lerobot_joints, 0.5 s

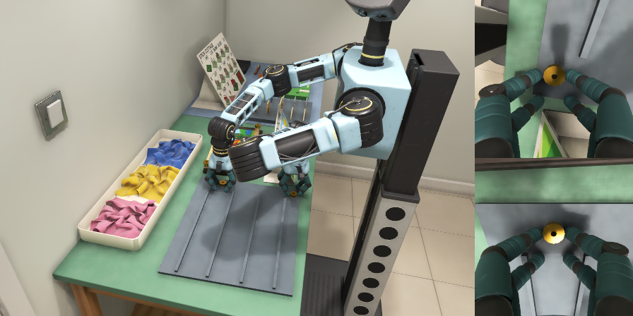R joints 74 -7 -98 61 -102 77 66, 455 95 24, 0 0 -100, -100 -7 0, 24, tips 19 -20 131, 19 20 131, -19 19 131, -19 -20 131. L joints 73 26 -113 134 -123 81 131, 214 52 24, 0 0 -100, 96 27 1, 25, tips 19 20 131, 19 -22 132, -19 -20 131, -19 21 131. Torso joints 708. Base. Camera 181 1044 798, 19 -81 -56, -97 -24 2
{"right_j1.pos": 73.6, "right_j2.pos": -7.2, "right_j3.pos": -97.6, "right_j4.pos": 60.6, "right_j5.pos": -102.0, "right_j6.pos": 77.4, "right_j7.pos": 66.4, "right_grip.pos": 21, "right_thumb_x.pos": 18.6, "right_thumb_y.pos": -19.9, "right_thumb_z.pos": 130.8, "right_index_x.pos": 18.6, "right_index_y.pos": 19.9, "right_index_z.pos": 131.0, "right_middle_x.pos": -18.6, "right_middle_y.pos": 19.4, "right_middle_z.pos": 130.9, "right_ring_x.pos": -18.6, "right_ring_y.pos": -19.7, "right_ring_z.pos": 130.9, "left_j1.pos": 72.8, "left_j2.pos": 25.5, "left_j3.pos": -112.8, "left_j4.pos": 134.4, "left_j5.pos": -122.9, "left_j6.pos": 81.1, "left_j7.pos": 130.6, "left_grip.pos": 23, "left_thumb_x.pos": 18.7, "left_thumb_y.pos": 19.9, "left_thumb_z.pos": 131.2, "left_index_x.pos": 18.6, "left_index_y.pos": -21.7, "left_index_z.pos": 131.9, "left_middle_x.pos": -18.6, "left_middle_y.pos": -20.0, "left_middle_z.pos": 130.9, "left_ring_x.pos": -18.6, "left_ring_y.pos": 20.8, "left_ring_z.pos": 131.1, "t1.pos": 707.9, "forward.pos": 0.0, "left.pos": 0.0, "turn_left.pos": 0.0}

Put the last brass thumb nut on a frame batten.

{"right_j1.pos": 73.8, "right_j2.pos": -7.1, "right_j3.pos": -97.4, "right_j4.pos": 60.9, "right_j5.pos": -101.8, "right_j6.pos": 77.7, "right_j7.pos": 66.5, "right_grip.pos": 3, "right_thumb_x.pos": 18.6, "right_thumb_y.pos": -9.0, "right_thumb_z.pos": 127.9, "right_index_x.pos": 18.6, "right_index_y.pos": 3.0, "right_index_z.pos": 126.3, "right_middle_x.pos": -18.6, "right_middle_y.pos": 3.9, "right_middle_z.pos": 126.3, "right_ring_x.pos": -18.6, "right_ring_y.pos": -4.1, "right_ring_z.pos": 126.3, "left_j1.pos": 72.8, "left_j2.pos": 26.0, "left_j3.pos": -112.7, "left_j4.pos": 134.5, "left_j5.pos": -122.7, "left_j6.pos": 80.6, "left_j7.pos": 130.1, "left_grip.pos": 2, "left_thumb_x.pos": 18.7, "left_thumb_y.pos": 8.8, "left_thumb_z.pos": 127.8, "left_index_x.pos": 18.6, "left_index_y.pos": -2.0, "left_index_z.pos": 124.8, "left_middle_x.pos": -18.6, "left_middle_y.pos": -5.0, "left_middle_z.pos": 125.8, "left_ring_x.pos": -18.6, "left_ring_y.pos": 4.6, "left_ring_z.pos": 125.6, "t1.pos": 707.9, "forward.pos": 0.0, "left.pos": 0.1, "turn_left.pos": 0.0}
